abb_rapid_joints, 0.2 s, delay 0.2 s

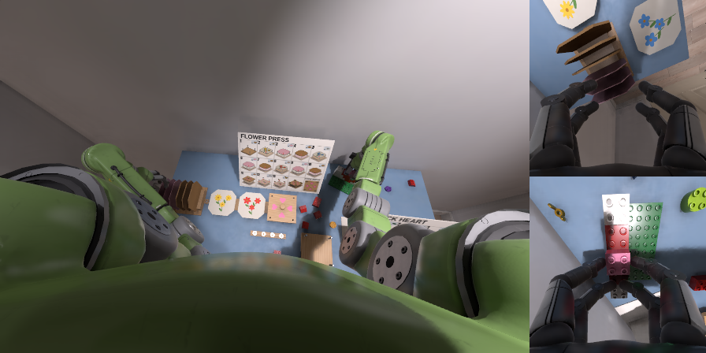R joints 23 16 24 47 147 105 -30, 533 -385 860, 0 0 -100, -90 44 0, 33, tips 18 -23 146, 18 26 147, -18 9 142, -18 -10 142. L joints 53 -28 64 75 58 -146 -21, 291 473 992, -1 0 -100, -89 45 0, 58, tips 19 37 146, 18 -37 147, -18 -37 147, -18 37 146. Torso joints 842. Base. Camera 94 6 1666, 41 4 -91, 11 -99 0
T_ROB_R: MoveAbsJ [22.5,16.4,24.0,46.9,146.8,105.3,-30.0], vmax, fine, tool0;
T_ROB_R: g_MoveTo 33.1;
T_ROB_R: Set_thumb [18.3,-23.2,146.2];
T_ROB_R: Set_index [18.4,25.9,146.7];
T_ROB_R: Set_middle [-18.4,9.1,142.3];
T_ROB_R: Set_ring [-18.4,-9.7,141.9];
T_ROB_L: MoveAbsJ [52.8,-28.1,64.4,75.0,58.1,-145.6,-21.2], vmax, fine, tool0;
T_ROB_L: g_MoveTo 57.7;
T_ROB_L: Set_thumb [18.6,36.7,146.2];
T_ROB_L: Set_index [18.4,-37.0,146.9];
T_ROB_L: Set_middle [-18.4,-37.3,146.9];
T_ROB_L: Set_ring [-18.4,36.5,146.0];
Set_torso [842.0];
Set_base [0.0,0.0,0.0];

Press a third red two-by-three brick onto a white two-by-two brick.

T_ROB_R: MoveAbsJ [22.2,8.4,33.5,53.1,141.1,116.9,-38.9], vmax, fine, tool0;
T_ROB_R: g_MoveTo 58.8;
T_ROB_R: Set_thumb [18.3,-37.3,146.3];
T_ROB_R: Set_index [18.4,37.1,146.8];
T_ROB_R: Set_middle [-18.4,36.0,146.4];
T_ROB_R: Set_ring [-18.4,-36.4,146.7];
T_ROB_L: MoveAbsJ [52.8,-28.1,64.4,75.0,58.1,-145.6,-21.3], vmax, fine, tool0;
T_ROB_L: g_MoveTo 57.5;
T_ROB_L: Set_index [18.4,-36.9,146.9];
T_ROB_L: Set_middle [-18.4,-37.2,147.0];
T_ROB_L: Set_ring [-18.4,36.8,146.1];
Set_base [-0.1,0.0,0.0];
